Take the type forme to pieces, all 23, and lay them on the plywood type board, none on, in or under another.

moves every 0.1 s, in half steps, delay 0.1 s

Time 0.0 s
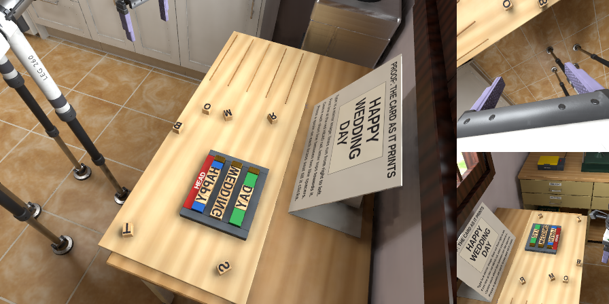C556 R456613423501600499442500419110e384596462

hold
B505502500
B516508500
B531516500
B541522500
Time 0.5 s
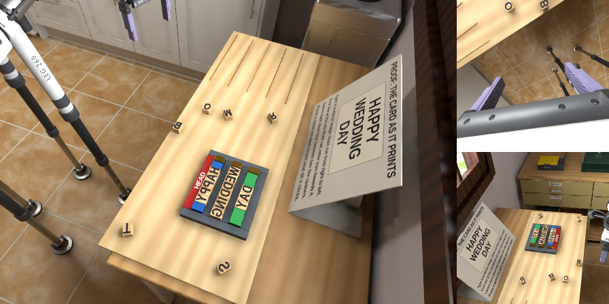C556 R459613423501600499442500419110e387596462

B543522500
B535518500
B520510500
hold
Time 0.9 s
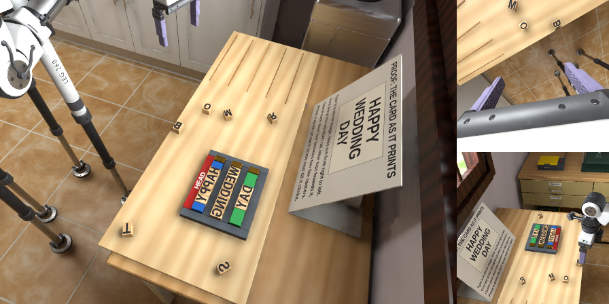C556 R478613420500600499441500419110e407596459

hold
hold
hold
hold
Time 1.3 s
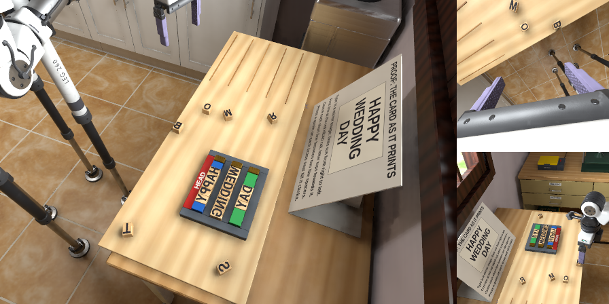C556 R477613420501600499441500419110e406596459

hold
R500500497500498500460
R507506489501492502460e497478497
R516510479501486502460e501458492
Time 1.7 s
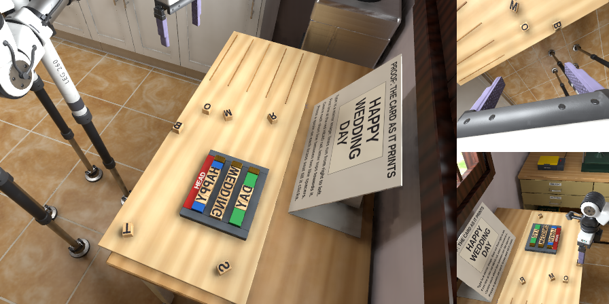C556 R478614419500600499443500418110e406595459

R525516470501478502500e506450488
R531520459500472500460e521464485
R536524453499466498460e536480484
R540524447499464498469e543486483
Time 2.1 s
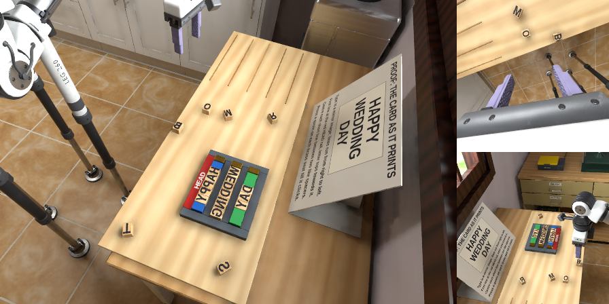C556 R483617413500600500456500410070e408588457

R541524449500464500500
R541524449502464499500
R540526447502462499500
R540528447500462497500
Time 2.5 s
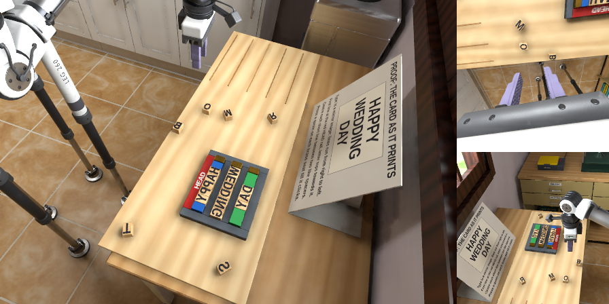C556 R492622401500600500484500401040e420585451

R540526447499464498500e547494475
R541526449499464498500e549492471
R540526447500464500500e547492469
R540528447500464500500e549496468
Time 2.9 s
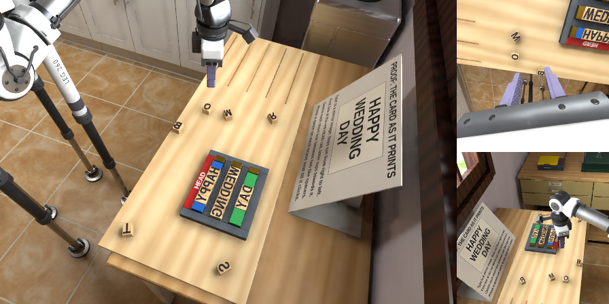C556 R499627392500600500506500400040e427584447

R538528449500464500500e548496467
R539528450500464497500
R539530450500462497500
R539530450500462500500
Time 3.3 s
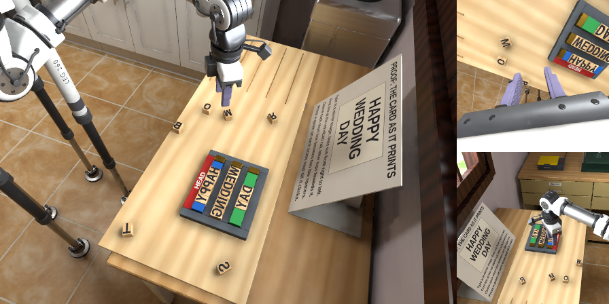C556 R507633380500600500534500406040e439583439

R541530449500464500500
R541530449499464498500e544504459
R538532449500464497500
R537532450500464497500
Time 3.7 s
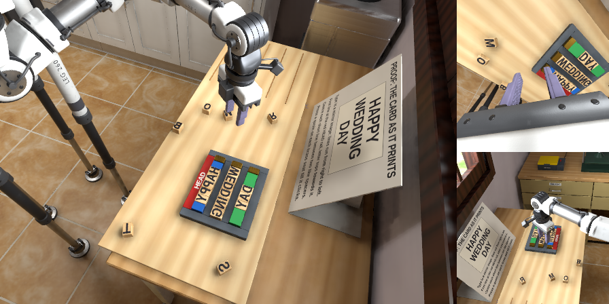C556 R515639371500600500555500416040e446585433

R537534450500464500500
R539536453500464500500
R536536453500464500500e538512454
R535538454500462497500e533512458
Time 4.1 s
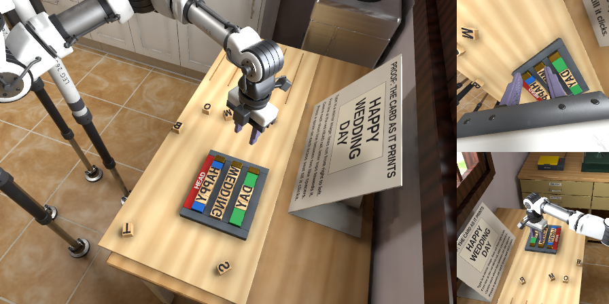C556 R522646361499600500574501433040e455587424

R535542454500462497500e532514456
R533546458499464498500
R526544466500468500500
R521540475500474500500
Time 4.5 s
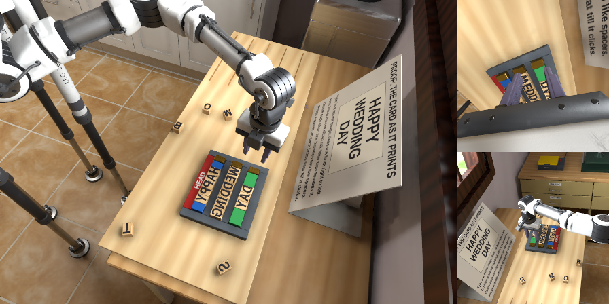C556 R529654352500600500589500454040e462590415

R511532486500480497500
R505526493500486497500
R500514497
R500506497500498500500
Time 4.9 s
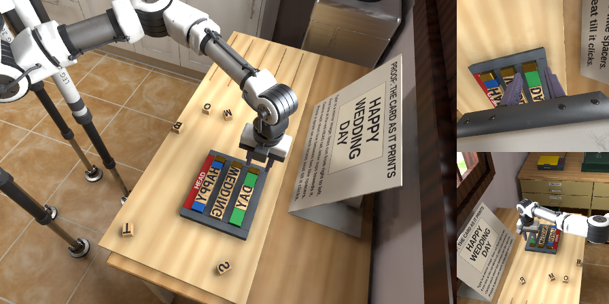C556 R531661349500600500594500466040e464594411

hold
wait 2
R495516509498500501500
R491534515
R493542513e496516514
